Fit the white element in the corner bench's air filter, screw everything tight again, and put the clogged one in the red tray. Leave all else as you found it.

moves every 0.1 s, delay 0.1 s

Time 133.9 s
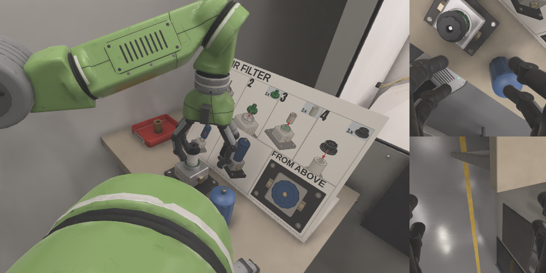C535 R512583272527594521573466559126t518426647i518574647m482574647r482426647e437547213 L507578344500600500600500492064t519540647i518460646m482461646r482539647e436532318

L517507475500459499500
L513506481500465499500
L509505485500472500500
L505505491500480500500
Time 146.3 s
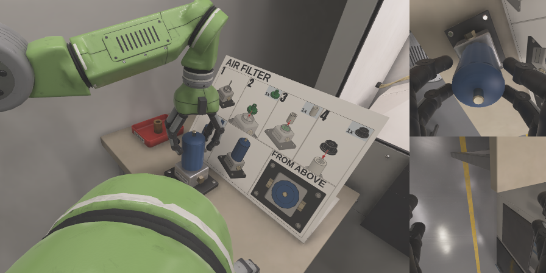C535 R512583272527594522573466559126t518426647i518574647m482574647r482426647e437547213 L500581359500600500592500540054t518535647i518465647m482465647r482535647e432529323

L499500500500440500500
L499500499500440500500
L499499499501440500500
L499499499500441500500
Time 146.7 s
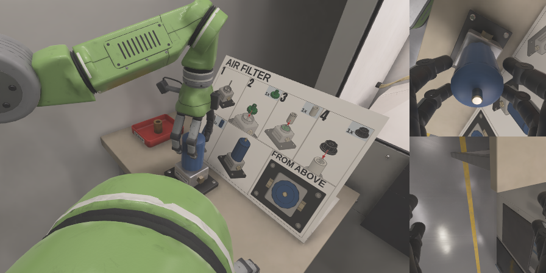C535 R512583272527594522573466559126t518426647i518574647m482574647r482426647e437547213 L500581359500600500528500596054t518535647i518465647m482465647r482535647e433533323

L499499499500441500500
L499499500500440500500
L499500500500440500500
L499499500500441500500
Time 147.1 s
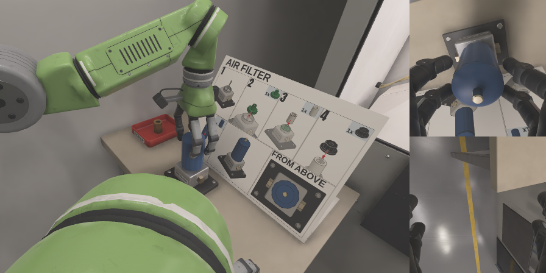C535 R512583272527594522573466559126t518426647i518574647m482574647r482426647e437547213 L500581359500600500444500583054t518535647i518465647m482465647r482535647e434537323

L499499499500441500500
L499499499500440500500
L499500499500440500500
L499499499500440500500
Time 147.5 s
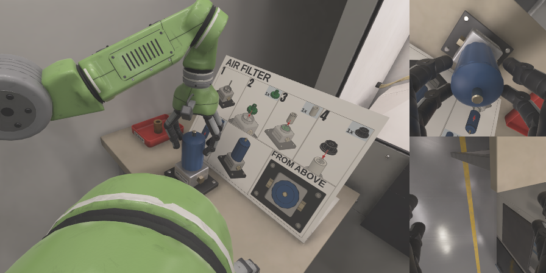C535 R512583272527594522573466559126t518426647i518574647m482574647r482426647e437547213 L500581359500600500401500511054t518535647i518465647m482465647r482535647e434540324

L499499499500441500500
L499499500500441500500
L499499500500442500500
L499499500501450500500
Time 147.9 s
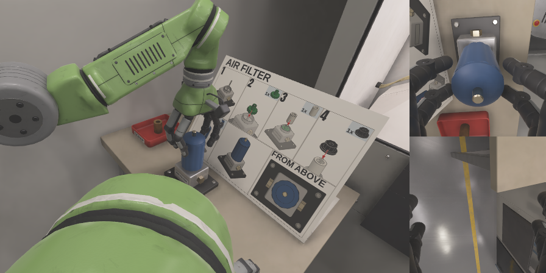C535 R512583272527594522573466559126t518426647i518574647m482574647r482426647e437547213 L500581359500600500427499431054t518535647i518465647m482465647r482535647e435543325

L499499499501462500500
L499500499500479500500
Le497493499
hold
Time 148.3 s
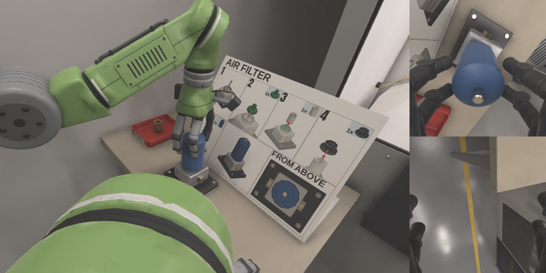C535 R512583272527594522573466559126t518426647i518574647m482574647r482426647e437547213 L500581359499600500466500406054t518535647i518465647m482465647r482535647e436544325

hold
hold
L499499499500501499500t500497500i500503500m500503500r500497500
L499499499500502499500t500491500i500509500m500509500r500492500
L499499499500504500500t500494500i500505500m500505499r500495500
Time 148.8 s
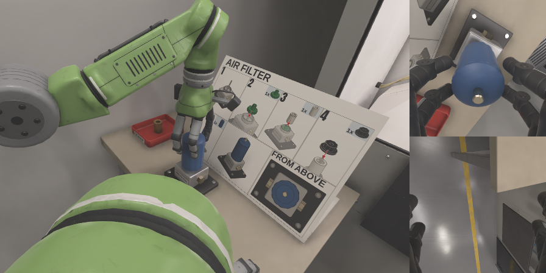C535 R512583272527594522573466559126t518426647i518574647m482574647r482426647e437547213 L500581359500600500465500406054t518534647i518465647m482465647r482535647e436544325

L499499500500508500500t500493498i500511498m500511497r500489498
L499499500500517500500t500485495i500521493m500522493r500478493
L499499500500527500500t500477491i500532487m500533487r500468487
L499498499500539500500t500477492i500532487m500532487r500469487
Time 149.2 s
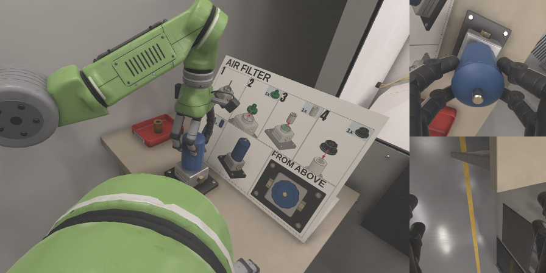C535 R512584272527594522573466559126t518426647i518574647m482574647r482426647e437547213 L500581359500600500453500412039t518528646i518473646m482473646r482527646e435543325

L499498499500550500500i500530488
L499498499500555500500r500470488
L499498499500557499500
L499498499500556499500
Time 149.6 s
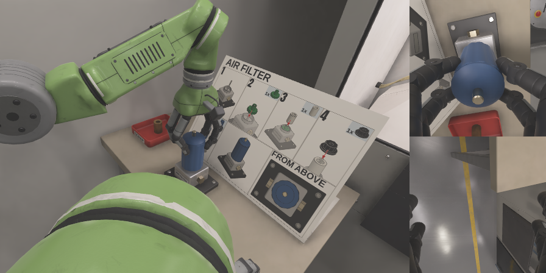C535 R512583272527594522573466559126t518426647i518574647m482574647r482426647e437547213 L500581359500600500408500460036t519526646i518474645m482474646r482525645e435542324

L499498499500556500500
L499498499500556500500
L499498499500557500500
L499498499500557500500
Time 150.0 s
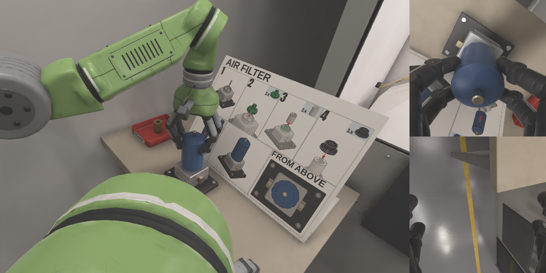C535 R512583272527594522573466559126t518426647i518574647m482574647r482426647e437547213 L500581359500600500409500540036t519526646i518474645m482474646r482525645e434539324

L499498499500556500500
L499498499500556500500
L499498500500556500500
L499498500500556500500
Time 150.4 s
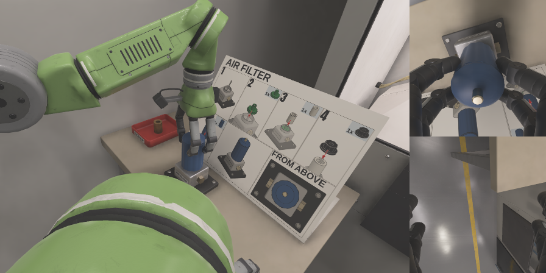C535 R512583272527594522573466559126t518426647i518574647m482574647r482426647e437547213 L500581359500600500468500595036t519526646i518474645m482474646r482525645e434536324

L499498500500556500500
L499498500500557500500
L499498500500557500500
L499498500500556500500
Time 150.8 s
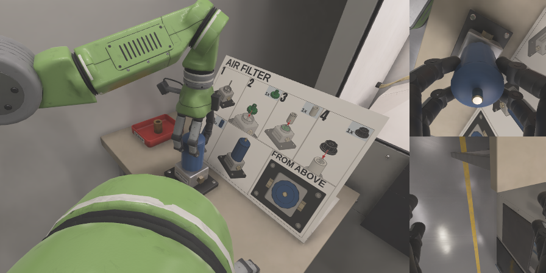C535 R512583272527594522573466559126t518426647i518574647m482574647r482426647e437547213 L500582359500600500547500588036t519526646i518474646m482474646r482525645e433533323

L499498500500556500500
L499498500500556500500
L499498500500557500500
L499498500500557500500
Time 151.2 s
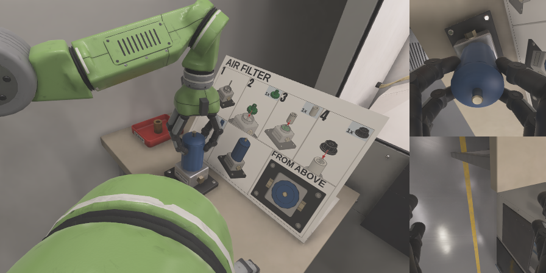C535 R512583272527594522573466559126t518426647i518574647m482574647r482426647e437547213 L500582359499600500597501525036t519526646i518474646m482474646r482525645e433530323

L499498500500556500500
L499498500500556500500
L499498500500556500500
L499498500500557500500
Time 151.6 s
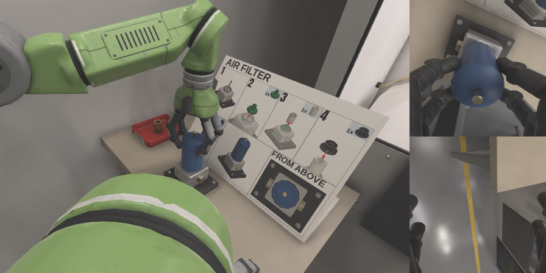C535 R512583272527594522573466559126t518426647i518574647m482574647r482426647e437547213 L500582359500600500584500446036t519526646i518474646m482474646r482525645e432526323

L499498500500555500500
L499498500500547500500
L499498500500537500500
L499498500500521500500
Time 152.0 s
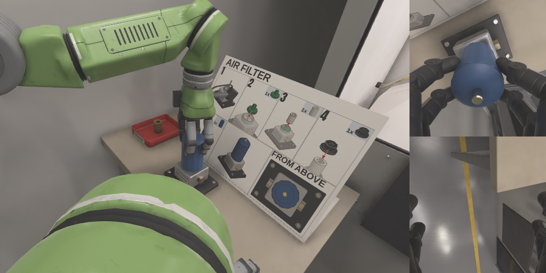C535 R512583272527594522573466559126t518426647i518574647m482574647r482426647e437547213 L500582359500600500522500402036t519526646i518474646m482474646r482525645e432523322

hold
hold
Li501530488m501531488r501470488
Lt499483495i501523492m501524492r501477492
Lt500494499i500508498m500509498r500492498
